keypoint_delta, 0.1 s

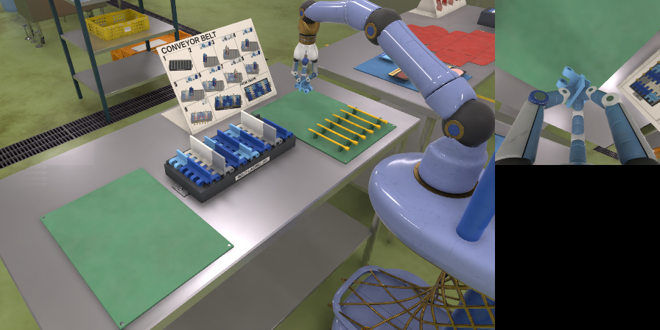R 209 648 1322, 0 100 1, -78 0 63, 1, tips 0 -12 145, 5 5 145, -6 5 145. Base. Camera 725, 0 62 78, 100 0 0

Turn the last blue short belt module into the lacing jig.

R494479493512500492489500507t500520488i478486481m522486481 B500500500
